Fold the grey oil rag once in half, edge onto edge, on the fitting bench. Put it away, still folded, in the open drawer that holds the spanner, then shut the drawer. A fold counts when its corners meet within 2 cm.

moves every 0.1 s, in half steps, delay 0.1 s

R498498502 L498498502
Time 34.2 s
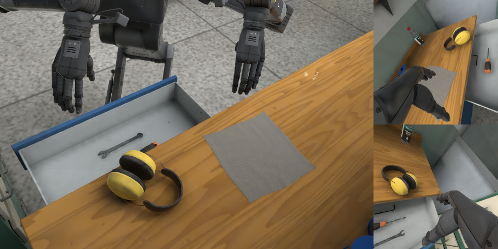C549 R446639397500600500487500401096t515488623i521606624m504606625r487607622l472604602e376606448 L549642426500600500513500599096t515512623i521394624m504394625r487393622l472396602e590637504

Lm500502500
Li498500500m500519499r500511501l500502501
Li496500500m500544485r500542494l502524507
Li495500500m502555462r502564467l506554496
Lm502542456r503552448l507561468
Li498500500m502518468l504538454
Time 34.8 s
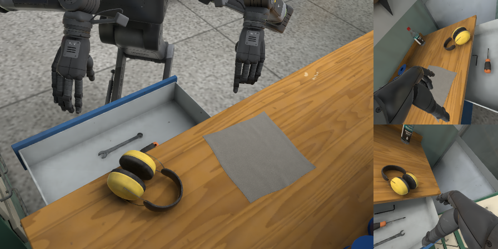C549 R446639397500600500487500401096t515488623i521606624m504606625r487607622l472604602e376606448 L549642426500600500513500599077t515512623i517395624m505447600r488449603l476436606e590637504

Ll502512463
Lm500501494l500500483
Lm500500496r500499495
Rm500498500 Ll500500498
Ri498500500m500481499r500489501l500498501
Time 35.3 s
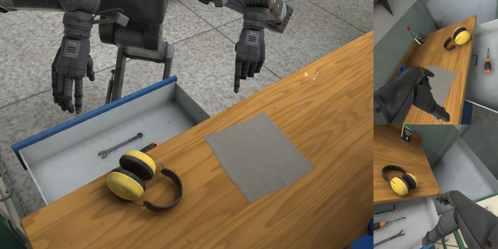C549 R446639397500600500487500401096t515488623i521606624m504606625r487607622l472604602e376606448 L549642426500600500513500599072t515512623i516395624m506456575r490460568l478461560e590637504

Ri496500500m500456485r500458494l502476507
Ri495500500m502444462r502436467l506446496
Rm502458456r503449447l507439468
Ri498500500m502482468r502476456l504462454
Rl502488463
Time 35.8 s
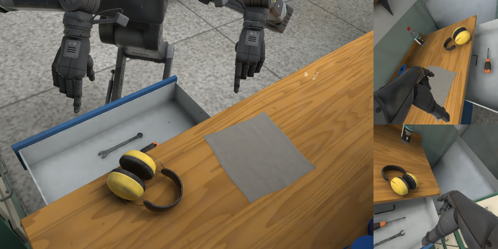C549 R446639397500600500487500401072t515488623i516604624m506545585r490540581l478542587e376606448 L549642426500600500513500599072t515512623i516395624m506456575r490460566l478461560e590637504

Rm500499494l500500483
Ri500499500m500500496r500501495l501500494
R504502503496496497500t500506501i500494501 L497500495496502501500t500494501i500505501
R511506506493490495500t500511501i500489501 L494506485492506503500t500489501i500511501
R519512509489482494500t500512501i499485501 L494516473485512506500t500489501i500511501
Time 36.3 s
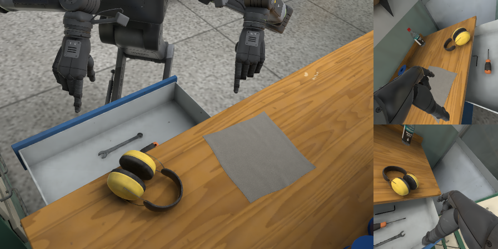C549 R447639397501600499488499401066t515491624i516601625m506544575r490540567l479539560e375606449 L548643426499600498514502599067t515509624i516398625m506456575r490460566l478461560e590637504

R529516510485474492500t500513500i500486500 L491522462479518507500t500487500i500512500
R533522511483470490500t500513500i500487500 L490528456475520509500t500487500i500513500
R535522511481470489500t500513500i500489500 L488528454472520510500t500487500i500513500
R535522513480468487500t500506500i500494500 L488530452472520512500t500497500i500502500
R535520513480468487500t500505500i500496500 L488530452472522510500t500493500i500505500m500500498r500500498l501500499
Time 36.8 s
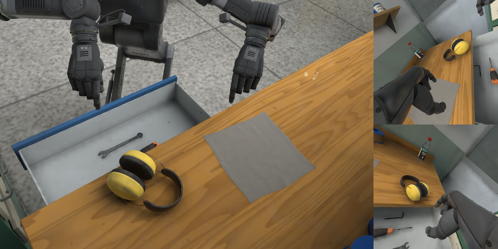C549 R455644398510598486511485402036t515511624i515580625m506544575r490540566l479539559e371612450 L546649414490597480529522593038t515489624i516418625m506456575r490460566l478461560e586647506

R535524513482468487500t500503500 L489530450470522510500t500499500m500500499r500500499
R535522511481468489500t500503500 L489530450470520510500t500496500
R535522511481470489500t500501500i500498500 L491530450472520512500t500501500i499500500m500500501r500500501
R535522511480468487500t500505500i500493500m500500498r500500498l500500499 L488532452472522512500t500496500i500504500m500501500r499500500
R535524511480468487500t500502500i499500500m500500499r500499500l500501500 L490538456474520511500t500498500i500501500m500500501r500500501l500500501
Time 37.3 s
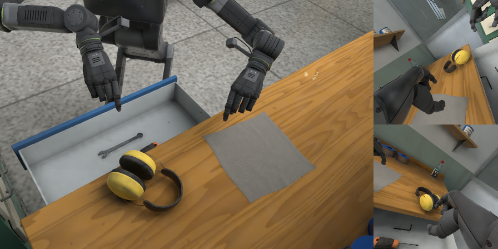C549 R466650401525593474535466413031t515515624i515577625m506544575r490540566l479539559e367621452 L543657400475589461542546578033t515487624i515421625m506456574r490460566l479461559e580658506

R533524509482468487500t500501500i500502500r500499500 L491552460479516507500t500497500i500503500r500499500
R535522511482468487500m500500501r500500501l500500501 L494556473485512504500t500493499i500507499m500500498r500500498l500499499
R533522509482470487500i500501500 L496548487492506503500t500499500i499500500m501500500r499500500l500499500
R535524511479470489500 L496530497i500498500m500500501r500500501
R535524511479470489500e507544509 L498514502m500500501r500500501l500500501
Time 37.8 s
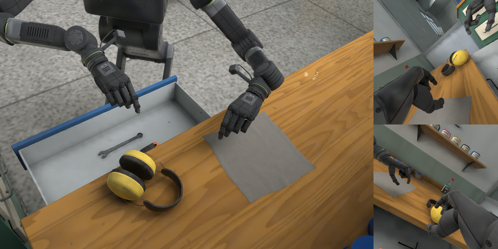C549 R475656402542585469553449432029t515516624i515577625m506544574r490540566l478539560e365631455 L541670393465581453547559566026t515481624i515426625m506457573r490460565l479460559e572668503

R535522511480468487500e511548512
R535522509482468487500e515544510 Lt500501500
R535522509482468487500e518534504
R535524509481470489500e520522499
R527518506483474490500e519510495
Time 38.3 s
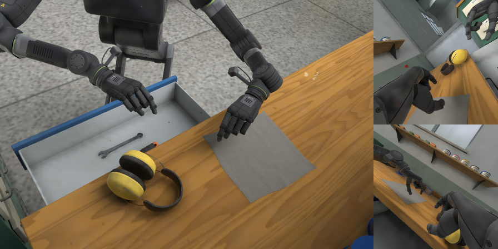C549 R486662405559575469563434459029t515516624i515577625m506544574r490540566l478539560e368641457 L541671393465581452547559566029t515483624i515423625m506456574r490460566l478461560e570669503

R522510505487480492500
R510508503493488495500
hold
R500498502
hold
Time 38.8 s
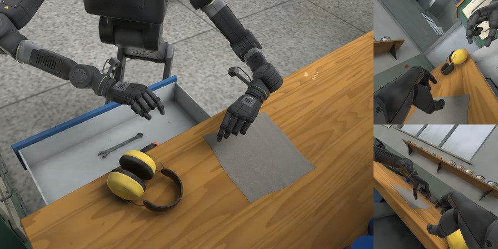C549 R490665405566569471564428472029t515516624i515577625m506544574r490540566l478539560e371642456 L541671393466581452547559566029t515484624i515423625m506456574r490460566l478461560e571669503

hold
R498498502
hold
R495496503 L497494504
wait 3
L495508503
L493516505
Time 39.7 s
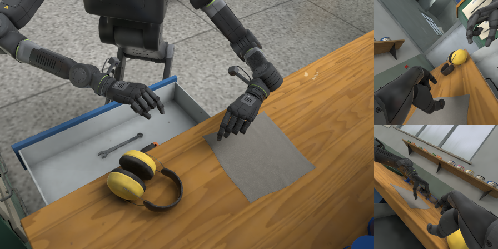C549 R490665406566569471564428472029t515516624i515577625m506544574r490540566l478539560e371642456 L541670393466581452547559566029t515484624i515423625m506456574r490460566l478461560e571669504

L493520507
L495516503
L498516502
L498512502
L498506502
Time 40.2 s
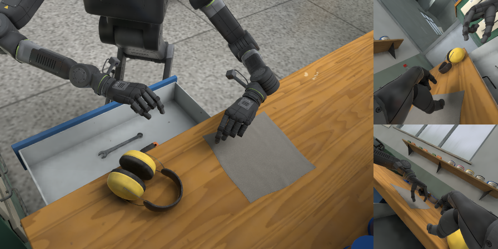C549 R490665406566569471564428472029t515516624i515577625m506544574r490540566l478539560e371642456 L540675394465581452547559566029t515484624i515423625m506456574r490460566l478461560e569671505

hold
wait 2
L498502502
L498506502
L498506502
hold
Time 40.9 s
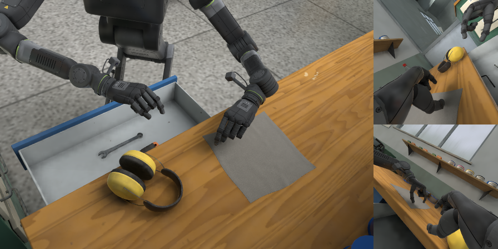C549 R490665406566569471564428472029t515516624i515577625m506544574r490540566l478539560e371642456 L540677394466581452547559566029t515484624i515423625m506456574r490460566l478461560e568672505

hold
hold
L500502502
L500506502
L498506502
hold
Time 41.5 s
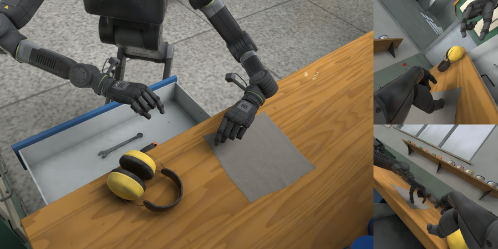C549 R490664406566569471564428472029t515516624i515577625m506544574r490540566l478539560e371642456 L540678394466581452547559566028t515482624i515423625m506456574r490460566l478461560e568672506

Lt500503500
hold
Lt500504500
L488502500t500505501
L468502500
L454502500t500505501
L449502501t501505501
L459502503t502506501
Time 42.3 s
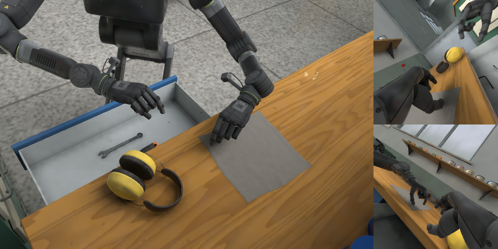C549 R490664406566569471564428472029t515516624i515577625m506544574r490540566l478539560e371642456 L537678394466581452547559566028t514482624i515423625m506456574r490460566l478461560e567673505

hold
L490504501
Lt504505500
hold
L492504501
L473504502t504506501
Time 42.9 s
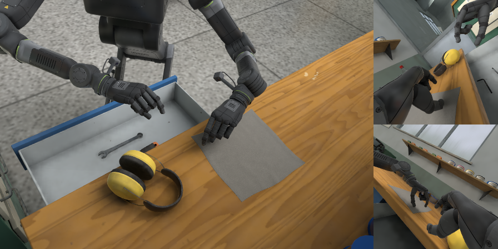C549 R490664406566569471564428472029t515516624i515577625m506544574r490540566l478539560e371642456 L531678394466581452547559566029t514483624i515423625m506456574r490460566l478461560e566673505

L453504502
L439504502t504506501
L433504501
L431504501
L431504501
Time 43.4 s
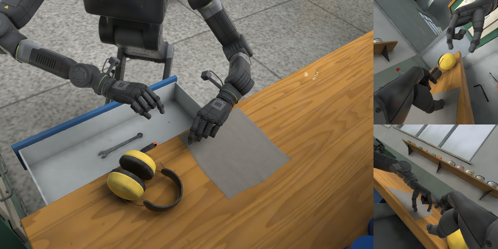C549 R490664406566569471564428472029t515516624i515577625m506544574r490540566l478539560e371642456 L519678394466581452547559566029t515483625i515423625m506456574r490460566l478461560e564675504

L437504502
L447504503
L467504502
hold
L494506501t502506500
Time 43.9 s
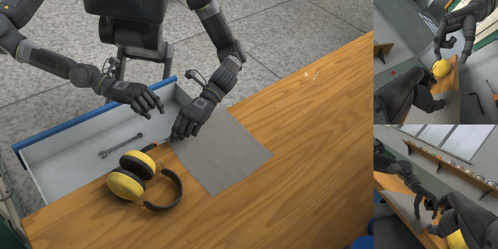C549 R490664406566569471564428472029t515516624i515577625m506544574r490540566l478539560e371642456 L508677394466581452547559566030t516484625i515423625m506456574r490460566l478461560e559679501

hold
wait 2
R498496500t500494500i500506500 L496498501498494502500t502513500i500494500
R500496500502500502500t500491500i500509500 L496490499494486503500t502517500i500491501
R502494500 L498484500491480505500t502517499i500492500
R504494501501502504500 L500480502491478505500t501514499
